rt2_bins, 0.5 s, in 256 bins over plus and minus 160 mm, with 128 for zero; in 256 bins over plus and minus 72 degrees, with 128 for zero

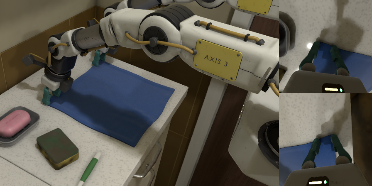R 662 -169 888, 27 1 -96, 2 -100 0, 28. L 660 85 889, 27 0 -96, 2 -100 0, 29. Camera 186 602 1456, 29 -74 -61, -88 -45 13

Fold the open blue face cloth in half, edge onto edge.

0 128 130 126 128 128 128 154 128 126 126 128 128 128 152
